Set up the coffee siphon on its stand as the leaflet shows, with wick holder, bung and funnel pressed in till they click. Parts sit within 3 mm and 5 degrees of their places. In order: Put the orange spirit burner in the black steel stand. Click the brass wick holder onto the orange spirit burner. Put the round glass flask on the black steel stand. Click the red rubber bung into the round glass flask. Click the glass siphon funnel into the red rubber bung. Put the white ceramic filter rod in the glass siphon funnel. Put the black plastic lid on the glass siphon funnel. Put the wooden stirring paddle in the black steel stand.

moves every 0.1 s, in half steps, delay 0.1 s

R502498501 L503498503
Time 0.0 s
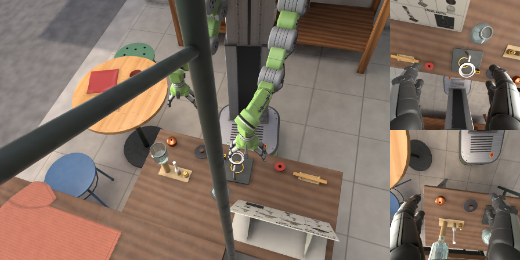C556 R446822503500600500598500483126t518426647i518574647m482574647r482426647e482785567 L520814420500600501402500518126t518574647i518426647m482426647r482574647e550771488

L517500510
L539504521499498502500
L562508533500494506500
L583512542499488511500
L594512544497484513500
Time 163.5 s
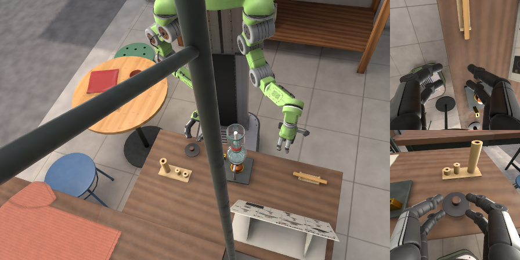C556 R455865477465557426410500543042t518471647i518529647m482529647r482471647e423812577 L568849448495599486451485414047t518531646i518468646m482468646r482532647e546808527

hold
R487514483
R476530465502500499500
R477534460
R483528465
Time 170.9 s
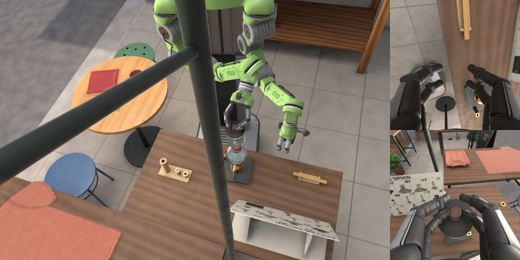C556 R508781436464559427409498542017t518484647i518516647m482518647r482482647e480786525 L568849448495599486451485414047t518531646i518468646m482468646r482532647e546808527

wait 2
Rm500477491
R497496505m500477490r500523490
hold
Rm500476490
hold
Rr500524490
R501502502 Le501512496
R502506499498500501500m500475489r500524489
R502506499
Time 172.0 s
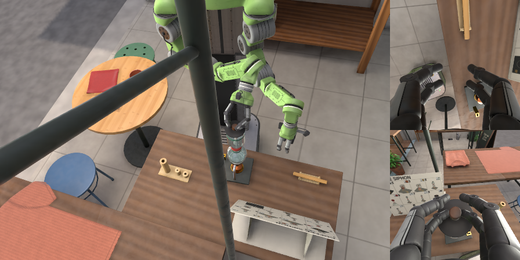C556 R508782436464559427409498542017t518484647i518516647m482518647r482482647e481786525 L568849448495599486451485414047t518531646i518468646m482468646r482532647e546809526

R501500502498500499500r500525489
hold
R497500503
Rm500474489
Rr500526489
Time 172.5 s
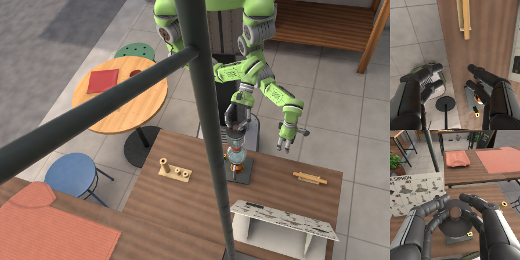C556 R508782435465558426409499542017t518484647i518516647m482518647r482482647e481787525 L568849448495599486451485414047t518531646i518468646m482468646r482532647e546810526

Rm500474488r500526488
hold
Rm500473488
R499500502r500527488
R497506505
R497510505501500502500
R499510502m500472487r500527487
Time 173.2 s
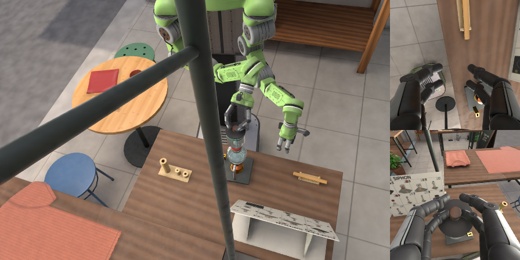C556 R508784435464558426409498542017t518484647i518516647m482518647r482482647e480788525 L568849448495599486451485414047t518531646i518468646m482468646r482532647e546810526

R499508502
Rr500528487
Rt500495500i500506500m500478489r500522489
Rt500489500i500511500m500484490r500515490
Rt500490500i500511500m500487491r500513491
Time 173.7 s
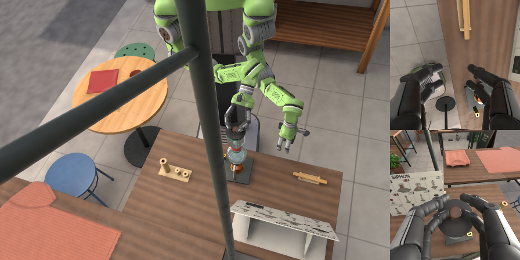C556 R508785435464558427410498542022t518481647i518519647m482518647r482482646e480789525 L568849448495599486451485414047t518531646i518468646m482468646r482532647e546810526

Rm500488492r500511493
Rm500490494r500509495
Rt500499500m500492496r500508496
Rm500494497r500506497
Rm500495499r500505499
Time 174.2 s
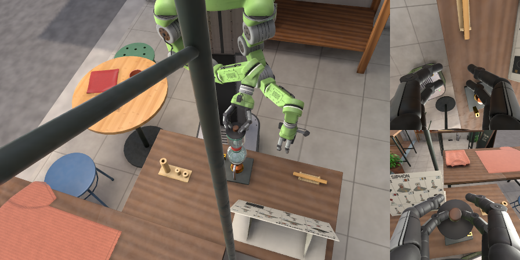C556 R508785435464558427410498542040t518472647i518528647m482518643r482482643e480789525 L568849448495599486451485414047t518531646i518468646m482468646r482532647e546810526

Rm500497500r500503500
Rm500499501r500501501
Rm500500501r500500501
Rm500501501r500499501
Rm500503501r500497501
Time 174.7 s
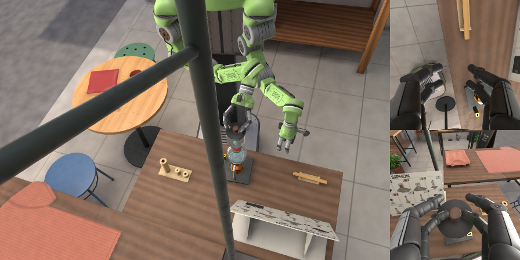C556 R508785435464558427410498542040t518472647i518528647m482520645r482480645e480789525 L568849448495599486451485414047t518531646i518468646m482468646r482532647e546810526

Rm500505501r500496501
Rm500507502r500494502
Rm500506501r500494501
hold
hold
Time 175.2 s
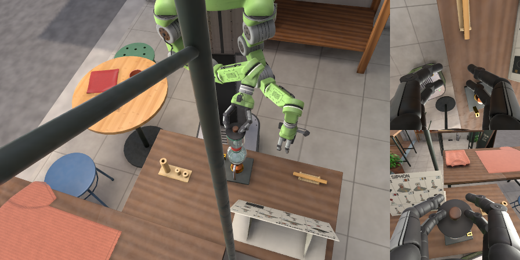C556 R508785435464558427410498542040t518472647i518528647m482527646r482473646e480789525 L568849448495599486451485414047t518531646i518468646m482468646r482532647e546810526

hold
R504490515 L514506484t500497501i500503501m500503501r500496500
R510480529 L530516465502498499500t500496501i500504501m500504501r500495500
R516474539 L545518451506494498500t500496500i500505500m500505500r500495500
R523474550499498504500 L553516441507492496500t500499500i500502500m500502500r500498500
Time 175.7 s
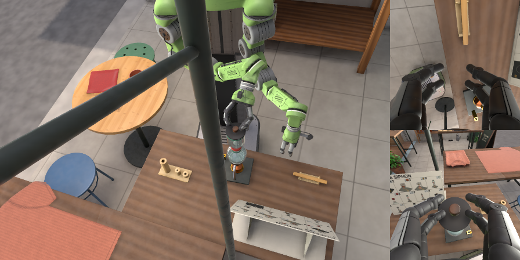C556 R510783439464557426409498542040t518472647i518528647m482528646r482472646e481788526 L572851443495599487452486413041t518528647i518471647m482471647r482528647e548810522

R533482562493494506500 L559514435509490496500t500492498i500511497m500511497r500489497
R541494568489490507500 L561514434511488495500t500498500i500502500m500502500r500498500
R538498565491494504500 L562512436511488495500t500495498i500508498m500507498r500493498
R530496552494498502500 L558514437509488496500t500502501i500497501m500497501r500504501
R516496529 L546522449505490497500m500498501r500503501
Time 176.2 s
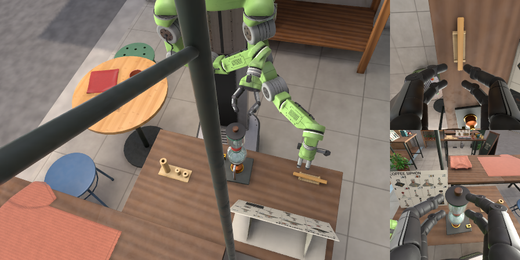C556 R519779454466551421407497537040t518472647i518528647m482528646r482472646e482788535 L589856426498600498460498408027t518522645i518479645m482478645r482521645e558804500

R504500509 L534530462501494498500
L520536480499496498500
L509534494
L501520502
R497498505 L499504502
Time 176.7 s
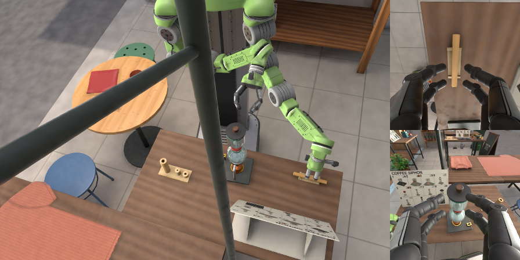C556 R521779456466551421407497537040t518472647i518528647m482528646r482472646e483788536 L595865419499600501465501407034t518525647i518475646m482475647r482524647e564800488

hold
hold
hold
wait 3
L497496503
hold
